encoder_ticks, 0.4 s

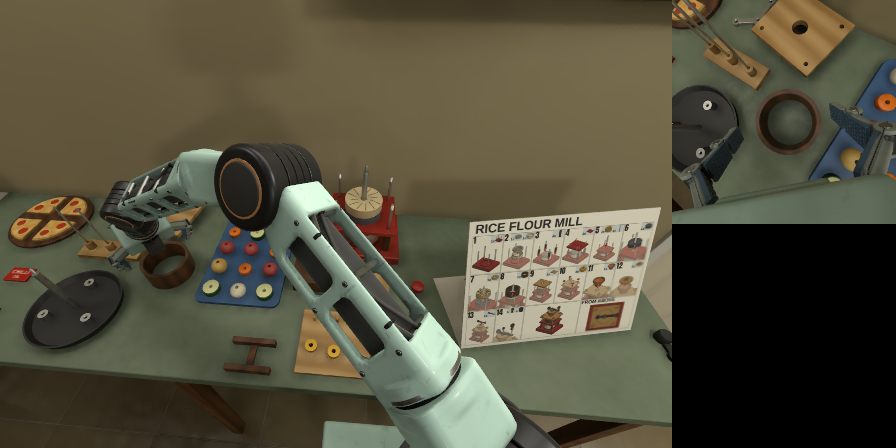R joints -42 61 30 66 -52 37 42, 461 631 93, 32 34 -88, 73 -69 0, 138. Torso joints 448. Base. Head 4 46. Camera 0 141 706, 69 5 -72, 7 -100 0
1570,2748,2390,2796,1460,2464,2522,138,448,0,0,2048,2094,2572

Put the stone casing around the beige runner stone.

1573,2759,2396,2796,1438,2453,2532,138,449,0,0,2048,2094,2572
